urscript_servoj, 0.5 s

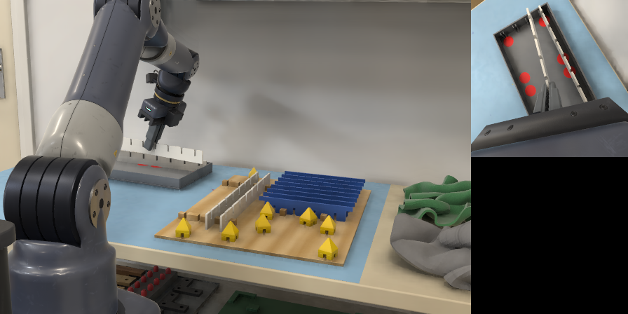R joints -9 51 52 24 69 -74, 663 180 878, 10 40 -91, 97 -25 0, 3. Torso joints 382. Base. Camera -534 -448 1171, 92 31 -23, 33 -94 2
servoj([-0.1516, 0.8980, 0.9029, 0.4267, 1.1993, -1.2974])
rq_move(248)
set_torso([0.382])
set_base([0.000, 0.000, 0.0000])

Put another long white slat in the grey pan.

servoj([-0.1878, 1.0366, 0.6664, 0.4325, 1.3448, -1.3840])
rq_move(255)
set_base([0.000, 0.000, -0.0002])
